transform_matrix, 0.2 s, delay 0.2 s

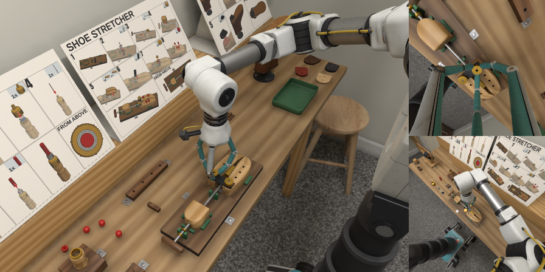R 424 -20 70, 0 0 -100, 28 -96 0, 18, tips 0 -15 199, 14 6 198, -13 9 199. Base. Camera 125 551 835, 36 -62 -69, -87 -50 0
matrix: 0.961 0.276 0.001 0.424 0.276 -0.961 0.002 -0.020 0.001 -0.002 -1.000 0.070; gripper: 0.018; thumb: 0.000 -0.015 0.199; index: 0.014 0.006 0.198; middle: -0.013 0.009 0.199
base: 0.000 0.000 0.000

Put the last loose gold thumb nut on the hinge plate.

matrix: 0.708 -0.707 0.002 0.424 -0.707 -0.708 -0.004 -0.020 0.004 0.001 -1.000 0.070; gripper: 0.003; thumb: 0.001 0.005 0.192; index: -0.012 -0.004 0.187; middle: 0.008 -0.010 0.189
